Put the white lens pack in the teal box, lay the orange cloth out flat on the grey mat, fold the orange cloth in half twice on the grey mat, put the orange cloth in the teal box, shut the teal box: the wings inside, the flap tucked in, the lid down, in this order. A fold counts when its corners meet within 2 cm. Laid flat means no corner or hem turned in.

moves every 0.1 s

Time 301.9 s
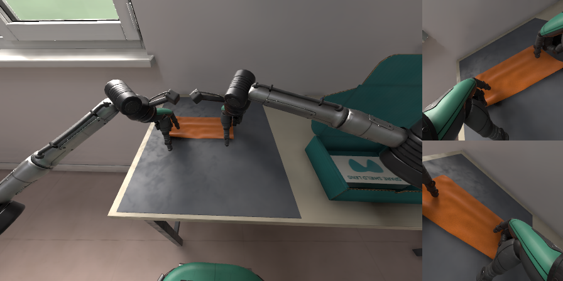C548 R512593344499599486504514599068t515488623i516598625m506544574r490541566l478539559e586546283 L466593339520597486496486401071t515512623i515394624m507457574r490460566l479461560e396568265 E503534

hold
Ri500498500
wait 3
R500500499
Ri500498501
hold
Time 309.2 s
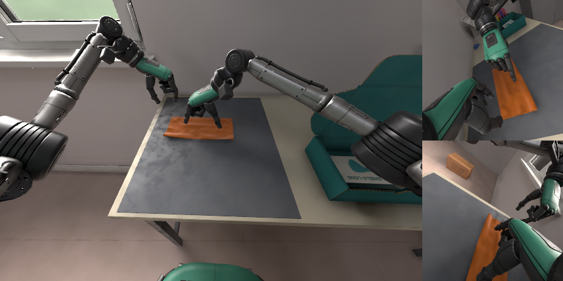C548 R491582343501600499402501518072t515488623i515606624m506544574r490541566l478539559e576546287 L459571364501600497401500489027t515482624i515424626m507457575r490460567l478462560e418549289 E503534

R493500499501488501500 L498499506502512501500
R495500499500491500500 L499499504502509500500
R496500500500494500500 L500499503501506500500
L500499502
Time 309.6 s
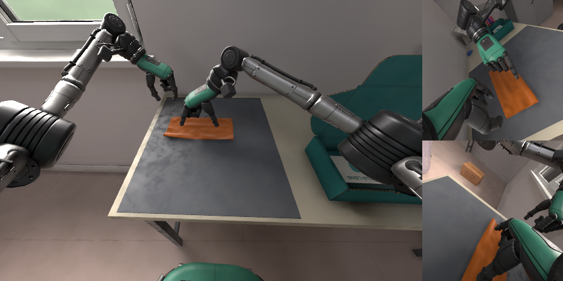C548 R488582343501600500400501504072t515488623i515606624m506544574r490541566l478539559e571547288 L459571367500600499400500503027t515482624i515424626m507457575r490460567l478462560e423544292 E503534

hold
hold
hold
Ri502500500m499500504
Ri504500500m499505522
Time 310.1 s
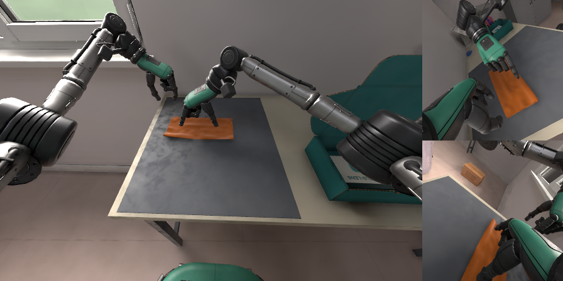C548 R488582343500600500400500504071t515488623i515606624m506544575r490541566l478539559e571547288 L459571367500600499400500504027t515482624i515424626m507457575r490460567l478462560e424543293 E503534

Ri507500500m498527543
Ri507502500m499552545
Rm498555528
Rm503534508
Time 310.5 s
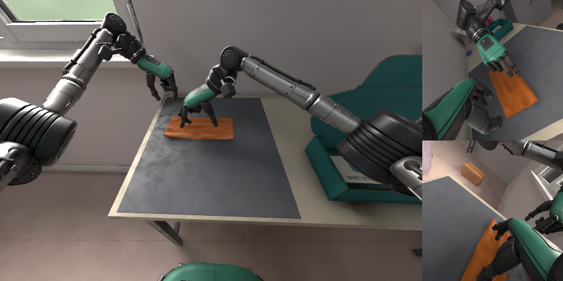C548 R488582343500600500400500504093t515488623i523604625m504589625r490541566l478539559e571547288 L459571367500600499400500504027t515482624i515424626m507457575r490460567l478462560e424543293 E503534

Rm502518500
hold
Rm501505500
hold
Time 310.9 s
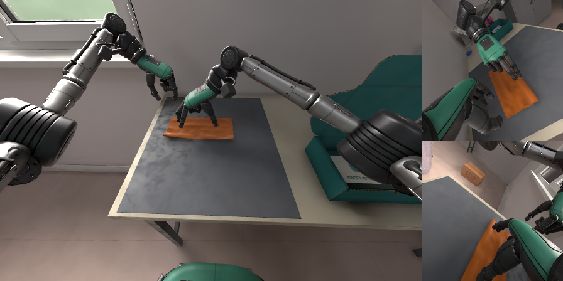C548 R488582343500600500400500504096t515488623i524606624m506606625r490541566l478539559e571547288 L459571367500600499400500504027t515482624i515424626m507457575r490460567l478462560e424543293 E503534

R500500500t500508501i500496501m500496500
R500502500t500514501i500490501m500490500
R500504500t500515501i500488501m500488500
R500506499t500512500i500489500m500488500
R500507499t500505500i500489500m500488500
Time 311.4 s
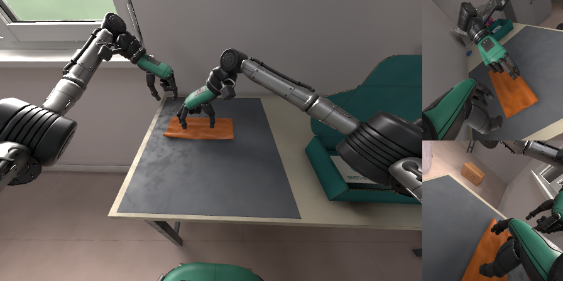C548 R488584343500600500400500504075t515504624i524593626m506594625r490541566l478539559e571548288 L459571367500600499400500504027t515482624i515424626m507457575r490460567l478462560e424543293 E503534

R499509500500500501500t500506500i500491500m500489500
R499510500t500509500i500499500m500498500
R500511500t500502500i500501500m500499500
R500511500t500503500i500499500m500498500
